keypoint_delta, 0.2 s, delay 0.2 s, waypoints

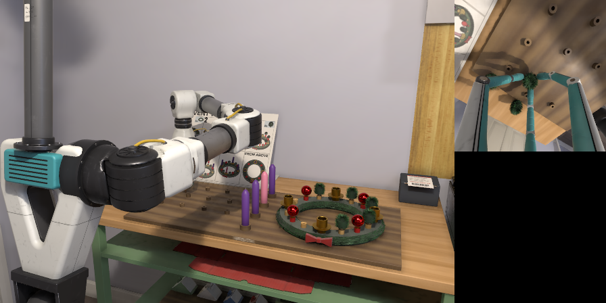R -154 471 1349, 0 100 -1, -23 -1 -97, 33, tips 0 -23 198, 19 12 199, -19 12 199. Base. Camera 1371, 0 25 97, 100 1 0

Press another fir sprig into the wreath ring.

R500500500496499485503499513t500517495i476486490m524485491
